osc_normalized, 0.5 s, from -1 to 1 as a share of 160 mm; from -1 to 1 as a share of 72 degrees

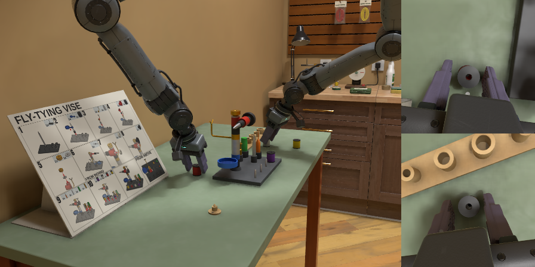R 463 -124 32, 39 27 -88, 58 -82 0, 42. L 269 231 26, 32 -34 -88, -73 -68 0, 44. Base. Camera -839 594 424, 92 -32 -24, -33 -94 -3

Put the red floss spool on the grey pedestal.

[0.000, 0.000, 0.000, 0.000, 0.000, 0.000, 0.10, 0.000, 0.000, 0.000, 0.000, 0.000, 0.000, 0.34, 0.000, 0.000, 0.000]
